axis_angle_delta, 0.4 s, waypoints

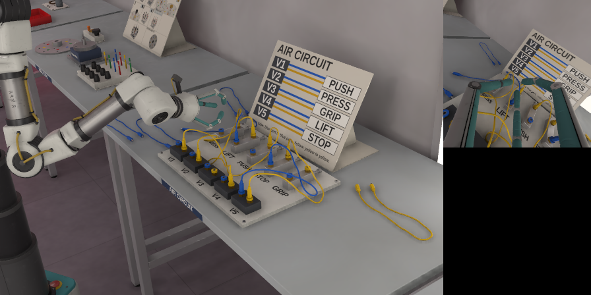R 373 -602 166, 91 -17 -38, -21 -98 -4, 24, tips 0 -18 200, 16 9 200, -16 9 200. Base. Camera -1042 -1351 902, 78 41 -48, 43 -90 -7

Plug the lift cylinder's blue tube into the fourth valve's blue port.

position: 4.0 6.3 0.1; rotation: 0.38 0.59 -0.71 28.4; gripper: 2.3; thumb: 0.0 0.0 0.0; index: 0.0 0.1 0.0; middle: -0.1 0.0 0.0
base: 0.0 0.0 0.0
